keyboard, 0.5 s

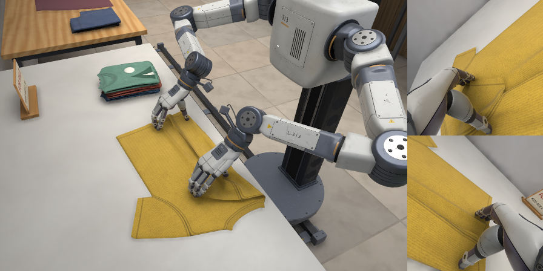R -108 665 808, -5 100 -3, -87 -6 -50, 96, tips 15 -10 124, 21 104 125, 4 107 126, -12 107 122, -28 103 103. L 18 665 542, -6 100 -3, 87 7 49, 96, tips 15 11 123, 21 -105 124, 4 -106 125, -13 -107 121, -28 -104 102. Base. Camera 685, 0 67 74, 100 0 0

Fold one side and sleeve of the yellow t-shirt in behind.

R> a6 f1 s4 i1 l1 thumb 0 -1 -1 L> a5 s4 l1
